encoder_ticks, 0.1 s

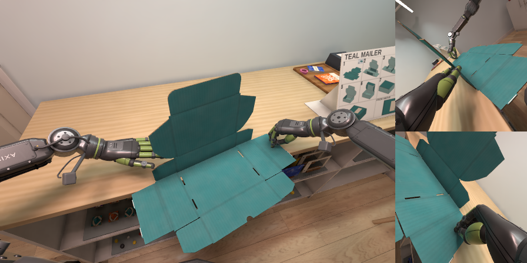R joints 71 43 -82 68 121 -50 -62, 582 -187 866, 7 17 -98, 38 91 18, 0, tips 14 51 121, 24 48 125, 4 50 124, -12 51 122, -28 53 109. L joints 8 84 -29 117 -54 37 113, 368 255 890, 13 -28 -95, -40 86 -31, 30, tips 55 -103 75, 26 -144 96, 5 -153 102, -18 -145 97, -40 -123 85. Torso joints 411. Base. Head 12 46. Camera 100 17 1381, 68 14 -72, 20 -98 0
2859,2542,1111,2822,3421,1485,1344,0,14,51,121,24,48,125,4,50,124,-12,51,122,-28,53,109,2140,2999,1718,3375,1432,2464,3338,30,55,-103,75,26,-144,96,5,-153,102,-18,-145,97,-40,-123,85,411,0,0,2048,2179,2570

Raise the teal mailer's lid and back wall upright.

2856,2540,1109,2819,3420,1486,1344,0,19,72,109,19,34,117,5,43,120,-12,51,122,-27,54,109,2148,2999,1687,3406,1340,2445,3412,30,55,-103,75,27,-143,96,5,-153,101,-18,-146,97,-40,-123,85,411,0,0,2048,2178,2570
